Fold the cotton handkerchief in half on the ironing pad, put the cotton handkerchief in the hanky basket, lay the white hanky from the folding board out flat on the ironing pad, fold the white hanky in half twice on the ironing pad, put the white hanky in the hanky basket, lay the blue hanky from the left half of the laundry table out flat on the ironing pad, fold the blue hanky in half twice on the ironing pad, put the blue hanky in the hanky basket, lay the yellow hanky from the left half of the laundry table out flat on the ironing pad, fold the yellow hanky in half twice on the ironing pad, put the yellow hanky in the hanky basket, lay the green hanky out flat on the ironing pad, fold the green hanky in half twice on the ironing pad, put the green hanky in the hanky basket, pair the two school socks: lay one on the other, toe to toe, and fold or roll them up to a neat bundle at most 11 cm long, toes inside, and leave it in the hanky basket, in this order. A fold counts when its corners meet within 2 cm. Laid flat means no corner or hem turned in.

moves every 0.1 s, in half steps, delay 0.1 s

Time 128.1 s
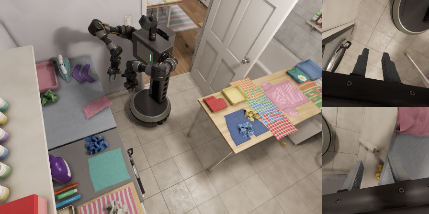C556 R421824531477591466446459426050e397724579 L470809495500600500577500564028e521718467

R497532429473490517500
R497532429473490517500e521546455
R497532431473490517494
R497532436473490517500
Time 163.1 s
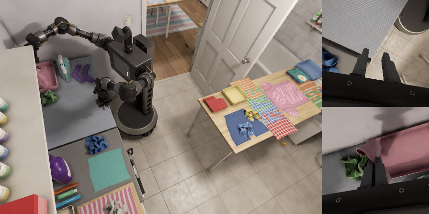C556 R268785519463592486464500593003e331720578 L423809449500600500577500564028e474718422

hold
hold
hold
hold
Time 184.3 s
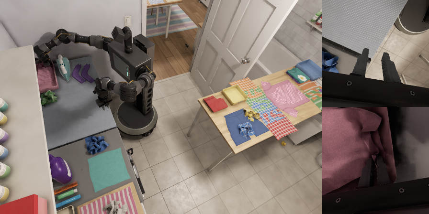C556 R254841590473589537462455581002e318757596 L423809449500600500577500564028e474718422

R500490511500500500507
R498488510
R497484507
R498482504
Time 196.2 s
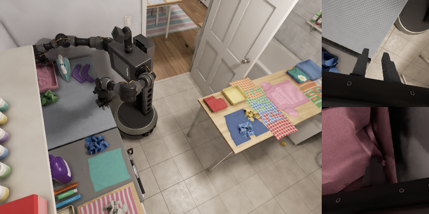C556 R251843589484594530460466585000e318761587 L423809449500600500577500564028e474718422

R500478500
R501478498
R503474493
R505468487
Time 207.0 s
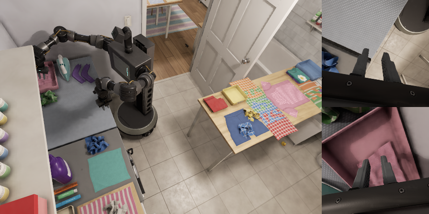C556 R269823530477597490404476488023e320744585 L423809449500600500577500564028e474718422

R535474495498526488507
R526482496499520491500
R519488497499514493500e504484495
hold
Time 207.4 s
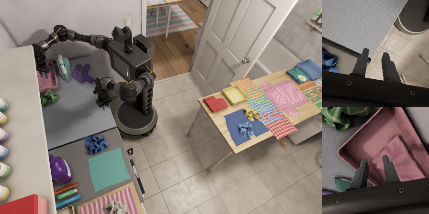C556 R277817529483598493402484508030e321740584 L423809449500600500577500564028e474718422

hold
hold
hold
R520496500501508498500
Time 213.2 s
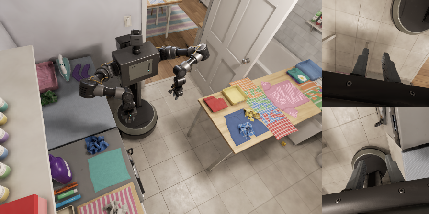C556 R474807422500600500407500463040e413720427 L565809486500600500456500590028e603718528

B500500514
R498500502 B500500507
L498498500 B503500502
R498500500 B509500500
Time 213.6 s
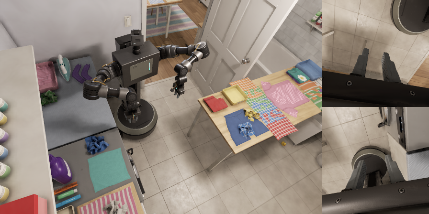C556 R479807422500600500408500460040e420720423 L567809490500600500452500588028e604718534

L500500498 B516500499
B524500499
B532500500
B539500500
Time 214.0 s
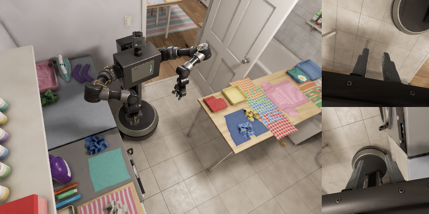C556 R483807415500600500408500461040e423720418 L571809483501600500452501588028e608718529

B545500500
B551500500
B557500501
B561500501
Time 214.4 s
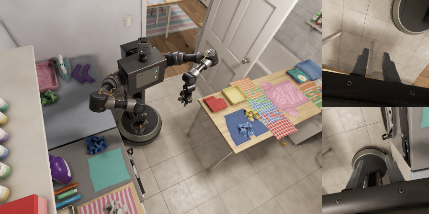C556 R496807395500600500408500460040e437720397 L585809463500600500452501588028e622718508

B565500501
B568500501
B571500501
B572500500
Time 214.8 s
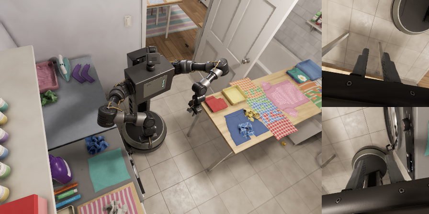C556 R510807374500600500408500460040e449720379 L599809442500600500452500588028e634718490

B573500500
B570500501
B569500501
B566500500
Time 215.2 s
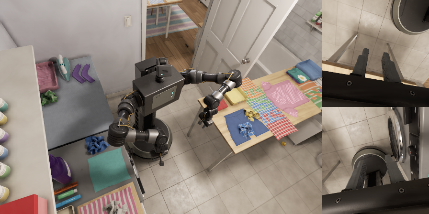C556 R528807348500600500408500460040e467720353 L616809416500600500452500588028e651718464

B565500500
B559500501
B556500501
B549500500
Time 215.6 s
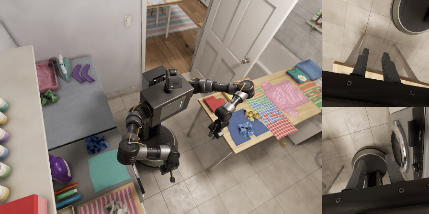C556 R543807325500600500408500460040e482720329 L631809393500600500452500588028e666718441

L497498503 B544500500
B536500500
B529500501
B522500500
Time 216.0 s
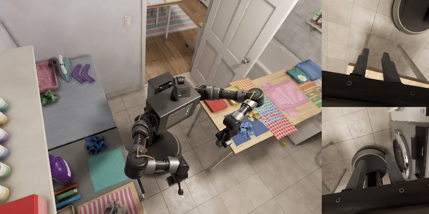C556 R553807310500600500408500460040e493720313 L641810378500600500452500588028e677718425

B514500500
hold
hold
hold
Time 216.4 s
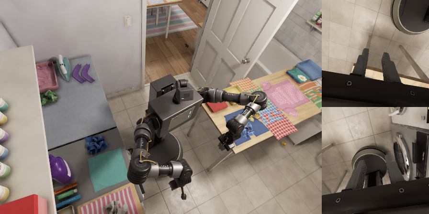C556 R556807306500600500408500460040e497720308 L644809374500600500452500587028e681718420

hold
hold
hold
hold
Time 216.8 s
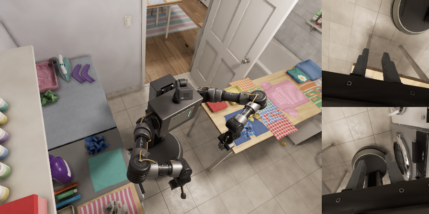C556 R556807307500600500408500460040e496720308 L644809375500600500452500587028e680718420

hold
E499499
E484491
E455476
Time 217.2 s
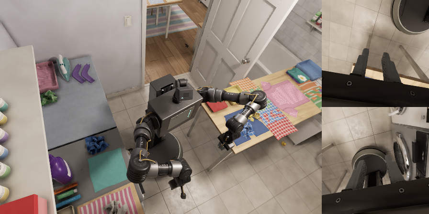C556 R556807307500600500408500460040e496720308 L644809375500600500452500587028e680718420

E422459
E398446
E390442
E402449
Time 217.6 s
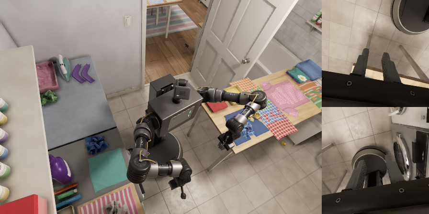C556 R556807307500600500408500460040e496720308 L644809375500600500452500587028e680718420

E433465
hold
hold
hold
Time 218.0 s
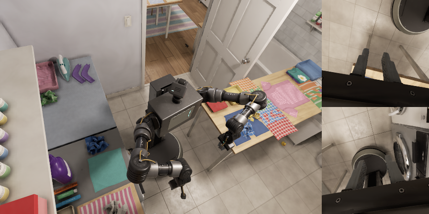C556 R556807307500600500408500460040e496720308 L644809375500600500452500587028e680718420

hold
hold
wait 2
B502500495
B506500484
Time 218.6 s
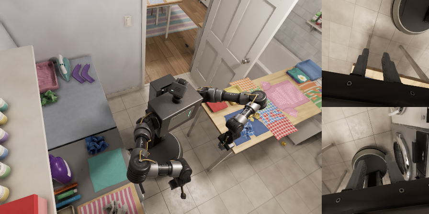C556 R556807307500600500408500460040e496720308 L644809375500600500452500588028e680718420

B510500469
R498502496 B515499455
R496502496 L497500495 B519499443
B522499436
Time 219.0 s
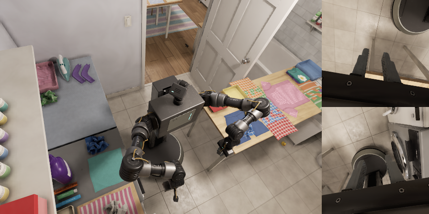C556 R541807301500600500404500472040e482720310 L637809357500600500463501593028e680718397

L496500498 B523499431
B524498427
R498500501 B524498428
B523498433
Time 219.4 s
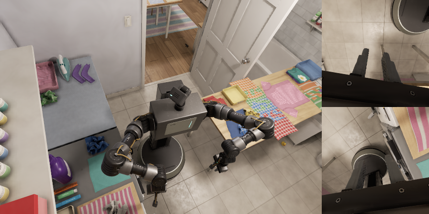C556 R519807297500600500400500491040e466720316 L624809334500600500482500598028e674718370

B521499441
B517499451
B513499461
R503498503 L503498503 B508500475
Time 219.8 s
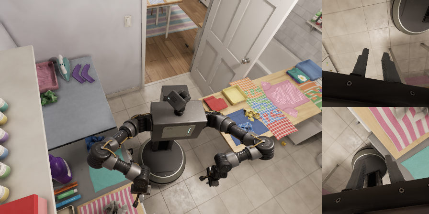C556 R499807296500600500400500508040e448720325 L608809314500600500498500600028e663718340

L503498502 B504500489
R504498501 L505500504
hold
hold
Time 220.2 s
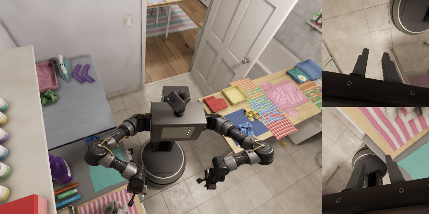C556 R495807296500600500401500511040e445720327 L606809312500600500502500600028e660718332

hold
hold
R482510487500496500500
R467520471500492500500
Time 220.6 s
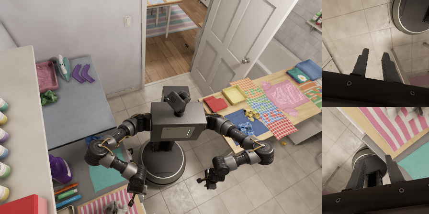C556 R495807296500600500401500510040e445720327 L606809312500600500501500600028e660718333

R449532455500488500500
R434538444500486500500
R428544439500484500500
R430542441500484500500
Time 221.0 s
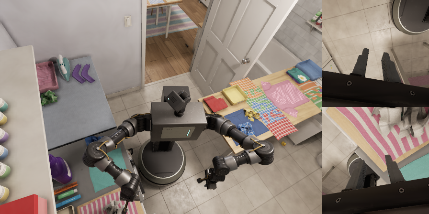C556 R484814287500600500400500502040e441725326 L606809312500600500501500600028e660718333

R434540444500484500500
R441534449497486500494e495520494
R455526460497488500500
R470518473
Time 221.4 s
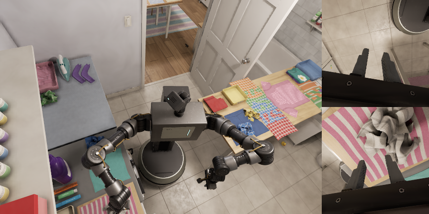C556 R470822275500600500401500490036e439732324 L606809312500600500501500600028e660718333

R487508488500496500500
hold
R500500500
R500500500
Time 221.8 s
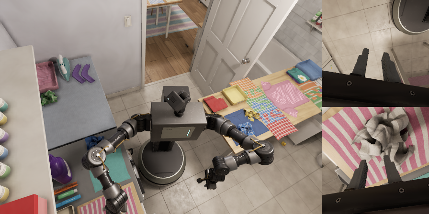C556 R468823273500600501401500488034e440733324 L606809312500600500501500600028e660718333

hold
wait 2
R500508500
R498518499e495518496
R495530496e490534493
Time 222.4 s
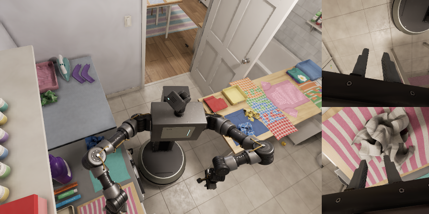C556 R468824273500600500401500488034e440733324 L606809312500600500501500600028e660718333

R494536495500500500496
R494540495
R495540496
R498536499
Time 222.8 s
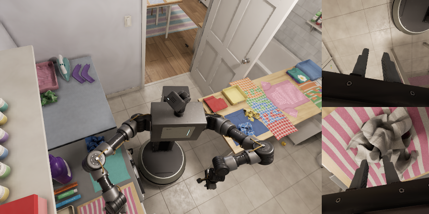C556 R467832272500600501401500488030e438739322 L606809312500600500501500600028e660718333

R500532500
R500524500e491526498
R500518500e490524500
hold
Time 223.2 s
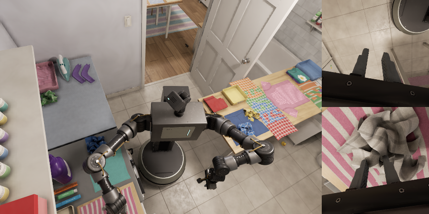C556 R467838272500600500401500488030e438746321 L606809312500600500501500600028e660718333

R500502500
R500500500
R500500500500500500495
hold
R500500500500500500495
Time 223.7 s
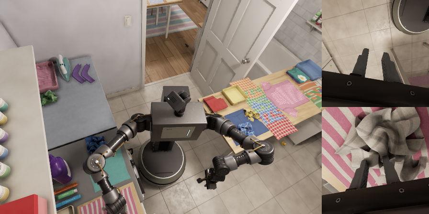C556 R467839272500600500401500488030e437746320 L606809312500600500501500600028e660718333

hold
hold
hold
R500500500500500500495
hold
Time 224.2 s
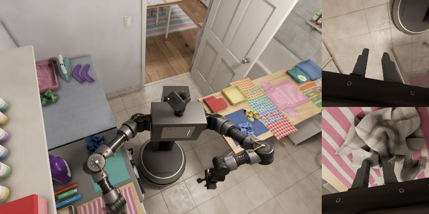C556 R467839272500600500401500488025e438746320 L606809312500600500501500600028e660718333

R500500500500500500495
hold
hold
hold
hold
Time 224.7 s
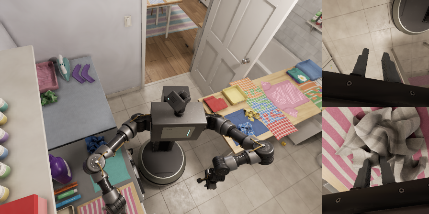C556 R467839272500600501401500488020e438746320 L606809312500600500501500600028e660718333

hold
R500500500500500500495
hold
R500500500500500500495
hold
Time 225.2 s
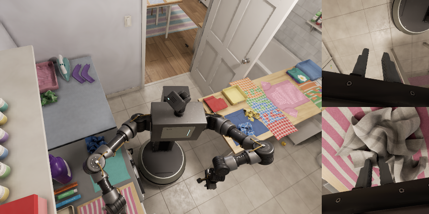C556 R467839272500600501401500488010e438746320 L606809312500600500501500600028e660718333

hold
hold
R502500501500500500497
hold
R500500500500500500497
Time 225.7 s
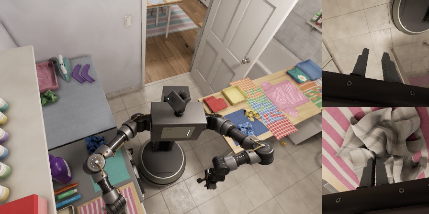C556 R467839272500600501401500488004e438746320 L606809312500600500501500600028e660718333

hold
hold
hold
hold
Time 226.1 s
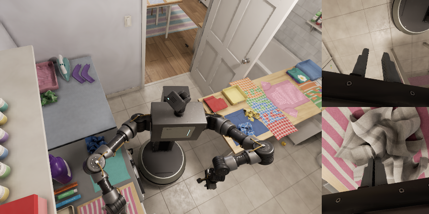C556 R467839272500600501401500488002e438746320 L606809312500600500501500600028e660718333

R500500500500500500504
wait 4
R500498503
R500494503
R500488500
R502482501
R502470501
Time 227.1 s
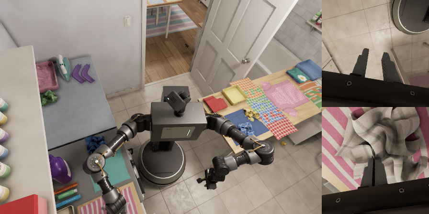C556 R467838272500600501401500488002e437745321 L606809312500600500501500600028e660718333

R502458504
R504444505
R505434506
R506422509497500500500
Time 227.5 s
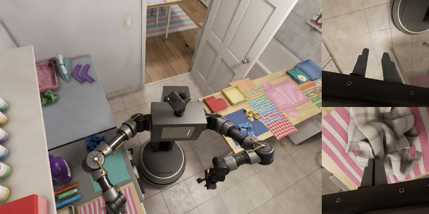C556 R467830273500600500401500488002e437741322 L606809312500600500501500600028e660718333

R508414516496500502500e498442526
R511408526493500502500e499428534
R518406533490500503500e500420544
R519406539490500503500e498424550
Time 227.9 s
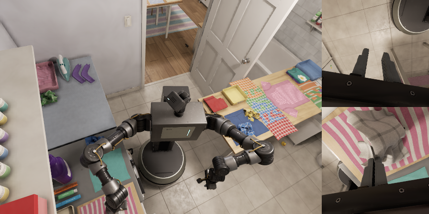C556 R469810277499600496401499488002e436726330 L606809312500600500501500600028e660718333

R517408540490500503500e497434548
R515412536489500504500e500436550
R515418533490500503500e503440550
R515426531490500503500e505450544
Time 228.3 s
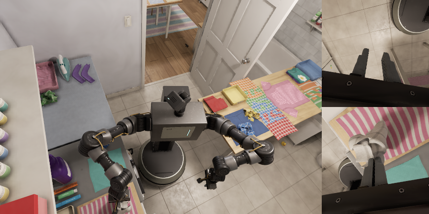C556 R472794283497599489401496489002e436715338 L606809312500600500501500600028e660718333

R514434528492500501500e503462537
R512446524493500502500
R509456519494500501500
R508468513496500502500
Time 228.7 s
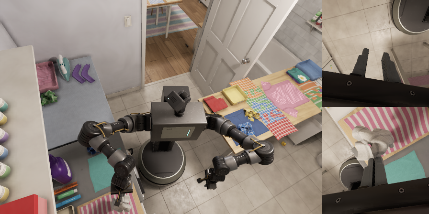C556 R475780289495598482401493489002e436707346 L606809312500600500501500600028e660718333

R504478508e509478519
R502486504e510480517
Re506486512
hold
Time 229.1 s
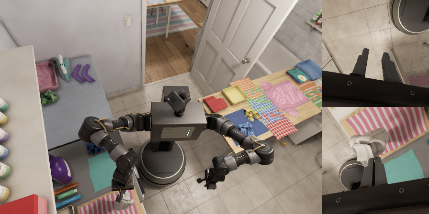C556 R476775291494598480401492489002e438703350 L606809312500600500501500600028e660718333

R500500500
hold
hold
hold
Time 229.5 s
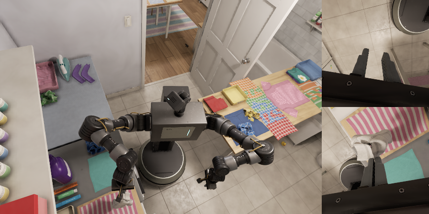C556 R476775291494598481401492489002e438702350 L606809312500600500501500600028e660718333

hold
hold
hold
hold
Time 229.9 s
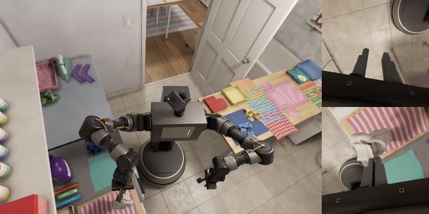C556 R476775291494598481401492489002e438702350 L606809312500600500501500600028e660718333

hold
hold
hold
hold
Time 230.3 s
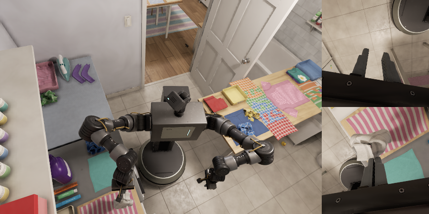C556 R476775291494598481401492489002e438702350 L606809312500600500501500600028e660718333

hold
hold
hold
hold
